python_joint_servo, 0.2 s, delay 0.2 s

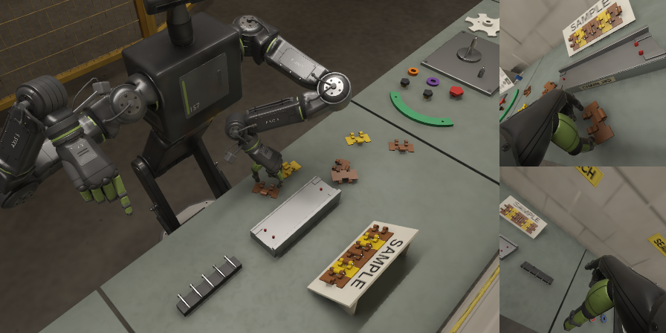R joints 35 83 26 121 97 -114 30, 296 -404 401, 0 0 -100, 100 0 0, 72, tips 15 -12 123, 15 106 124, 6 44 75, -10 40 66, -21 39 60. L joints 81 9 -121 133 45 -108 156, 285 59 23, 1 0 -100, -90 -43 0, 38, tips 14 -10 124, 15 -83 125, 6 -44 75, -10 -40 66, -21 -39 60. Torso joints 461. Base. Camera 872 -555 1066, -49 45 -75, 70 72 -3
right.servo_j([0.609, 1.457, 0.451, 2.106, 1.688, -1.984, 0.532])
right.gripper.move(0.072)
right.move_thumb(0.015, -0.012, 0.123)
right.move_index(0.015, 0.106, 0.124)
right.move_middle(0.006, 0.044, 0.075)
right.move_ring(-0.010, 0.040, 0.066)
right.move_little(-0.021, 0.039, 0.060)
left.servo_j([1.413, 0.160, -2.111, 2.324, 0.787, -1.882, 2.725])
left.gripper.move(0.038)
left.move_thumb(0.014, -0.010, 0.124)
left.move_index(0.015, -0.083, 0.125)
left.move_middle(0.006, -0.044, 0.075)
left.move_ring(-0.010, -0.040, 0.066)
left.move_little(-0.021, -0.039, 0.060)
torso.move(0.461)
base.move(0.000, 0.000, 0.000)

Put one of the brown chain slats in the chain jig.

right.servo_j([0.608, 1.459, 0.449, 2.105, 1.687, -1.981, 0.531])
right.move_index(0.016, 0.106, 0.124)
right.move_ring(-0.010, 0.041, 0.066)
left.servo_j([1.396, 0.158, -2.130, 2.306, 0.763, -1.870, 2.724])
left.gripper.move(0.026)
left.move_thumb(0.015, -0.021, 0.124)
left.move_index(0.015, -0.073, 0.125)
left.move_ring(-0.010, -0.041, 0.066)
left.move_little(-0.021, -0.040, 0.059)
